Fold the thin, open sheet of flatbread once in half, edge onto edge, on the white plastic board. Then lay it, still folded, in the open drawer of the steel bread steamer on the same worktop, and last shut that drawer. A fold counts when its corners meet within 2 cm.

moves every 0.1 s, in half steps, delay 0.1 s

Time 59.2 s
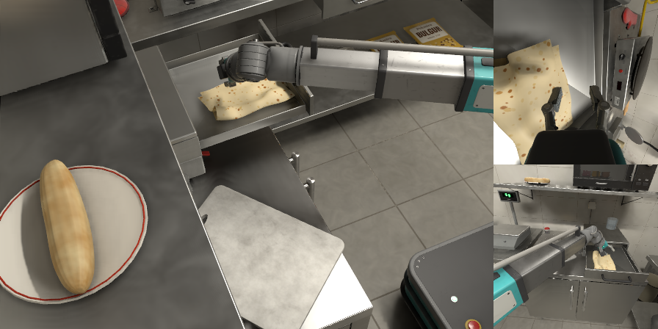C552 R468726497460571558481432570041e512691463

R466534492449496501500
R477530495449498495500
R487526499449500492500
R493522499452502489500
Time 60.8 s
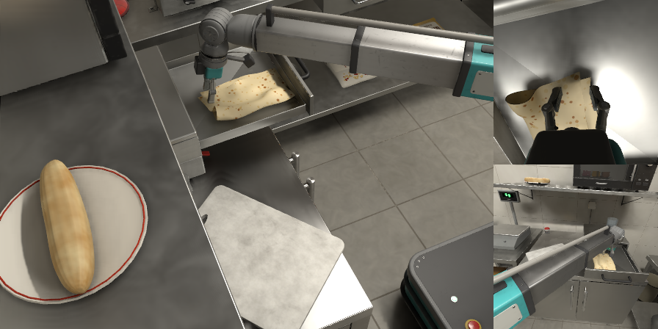C552 R458739496479597490473504596041e492691491

R499500501500500500490
R499500504497500503500
R499498504496500504490
R500498506
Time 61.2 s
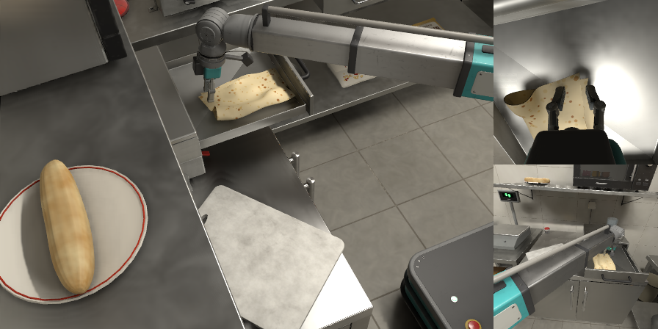C552 R458739496481598491473504596031e490691491

R500498506499500504500
R499500504
R499500504499502501500
hold
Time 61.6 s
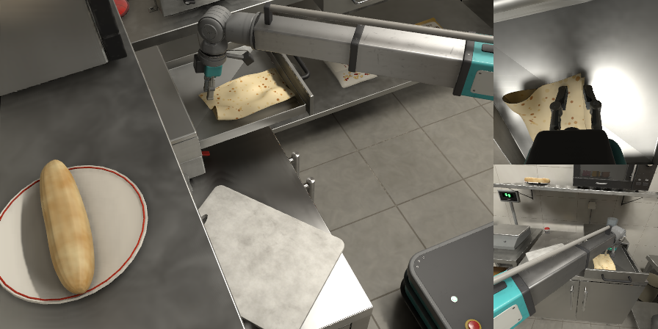C552 R458738497478597489473504596024e492691493

hold
hold
R501490501495500520500
R503480503495500537500
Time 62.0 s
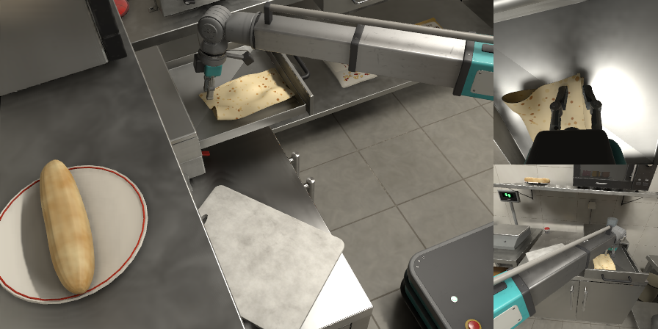C552 R458738497478597489474505596024e492691493

R509482503515498531500
R507490498536498521503
R506490497544498515500
R510484501547498512500
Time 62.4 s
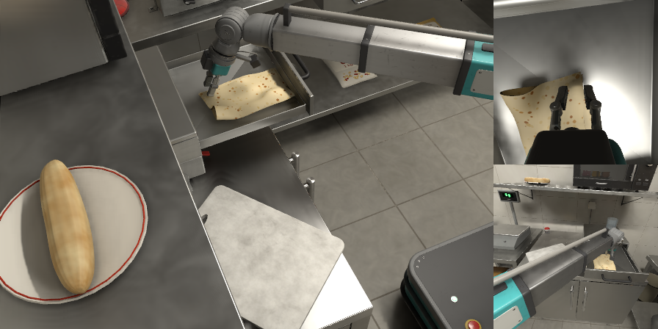C552 R459735498458591499473489596025e502691489

R514480503547500509496
R520476503547502506488
R531474505547506501500
R543470511547510498486
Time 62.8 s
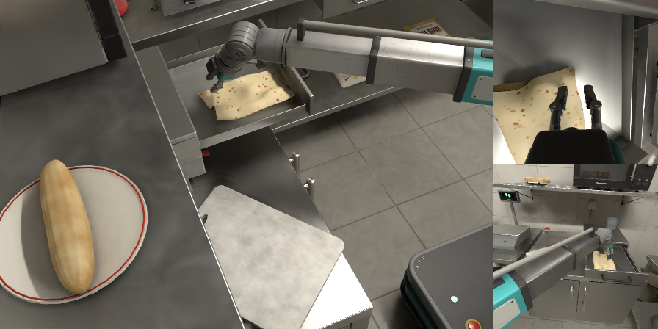C552 R462731498452583530474454585022e509691476

R551466513545512496500
R558462515545512494489
R574462519540514494500
R589464523534514494500
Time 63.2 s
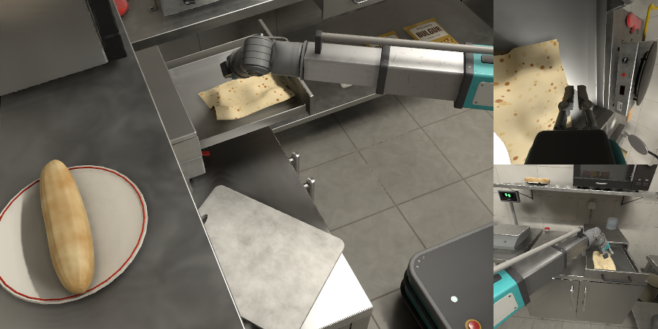C552 R473724501458568560478428566003e517691465

R598472528525512494500
R601480531517510494500
R601488534510508496500
R601494534
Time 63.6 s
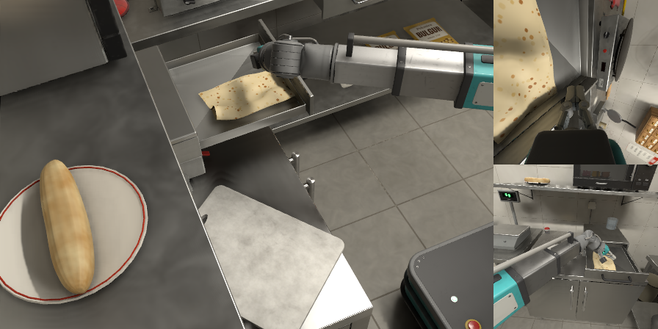C552 R494719506467556576480417553000e534691463

R600502535499502499500
R598508534492500500500
R582522530479494505500
R563534525468488508500
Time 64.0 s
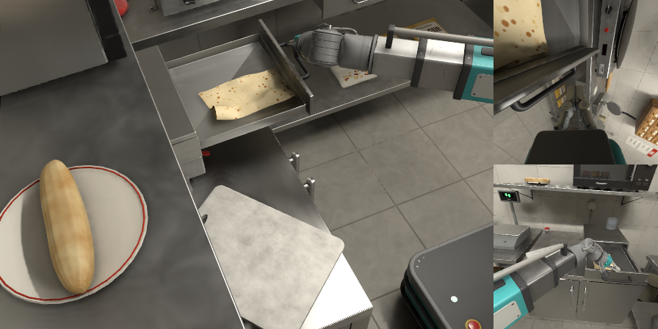C552 R516719514469557576480418554000e555691468

R543540519461486509500
R524536512458486512500
R514534508456488511500
R506530506456488505500
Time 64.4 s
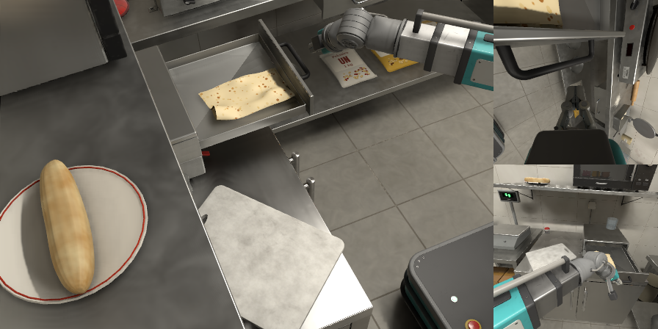C552 R526727518457573553480435573000e570691480

R497528503453486502500
R492524500453488499500
R489518497453488496500
R487512499453488496500
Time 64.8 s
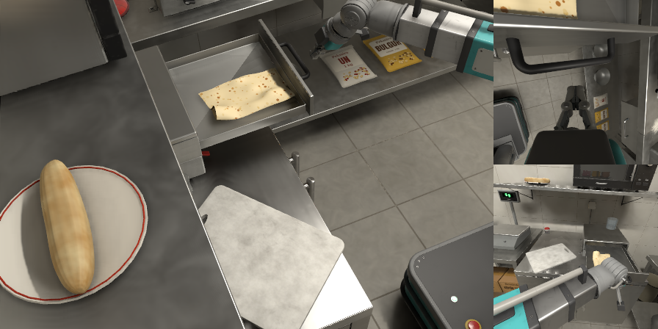C552 R527732519452585522473462589000e571691494

R487504499459490496500
R490500499465492496500
R493496499473492499500
R494496500482494499500
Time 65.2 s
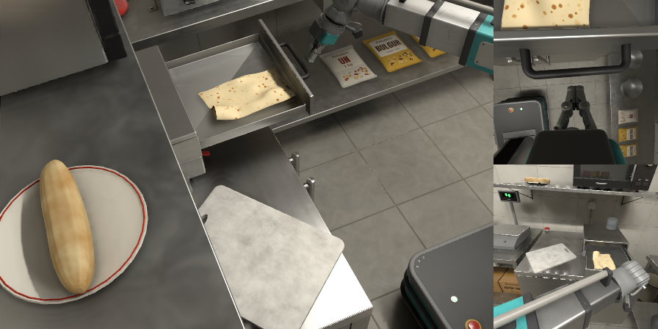C552 R524734519453588491466491594000e567691508

R497498500490498499500
hold
hold
hold
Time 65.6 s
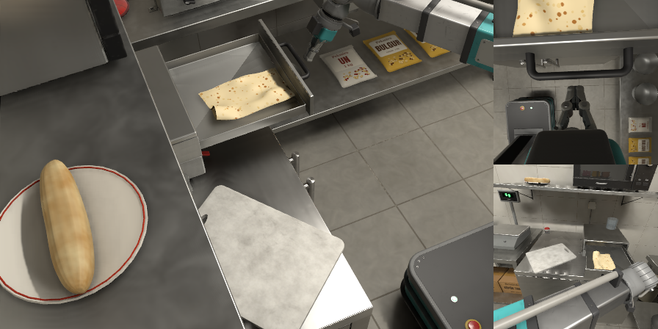C552 R523733519454587482463500593000e565691512

R489500495
R476500490
R464500485
R452500481
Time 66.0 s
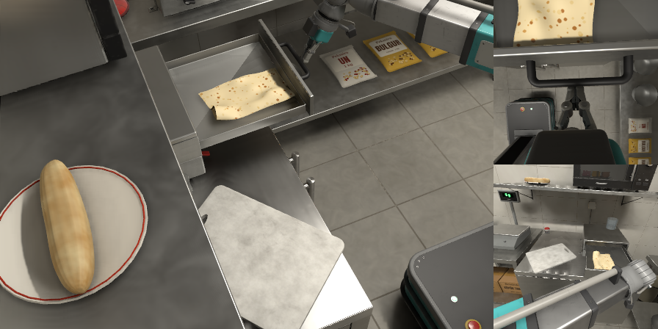C552 R521733518454587482464500593000e563691511

R429500470
R410500463
R403500462
R403500462
